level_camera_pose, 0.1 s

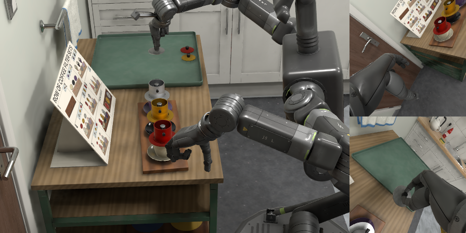R -91 877 1802, 0 100 0, -24 0 97, 4, tips 16 32 124, 16 57 125, 6 45 62, -11 43 56, -22 42 51. L 22 859 1072, 0 100 0, 87 0 -50, 80, tips 15 1 125, 24 -95 126, 6 -94 125, -10 -40 66, -21 -39 60. Base. Camera 1099, -1 56 83, 100 2 0
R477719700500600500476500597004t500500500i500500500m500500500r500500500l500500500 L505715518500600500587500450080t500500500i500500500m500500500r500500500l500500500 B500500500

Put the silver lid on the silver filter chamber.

R475719685500600499472501596000t501511497i501490496m500499501 L506715518500600501587500450081t500501500
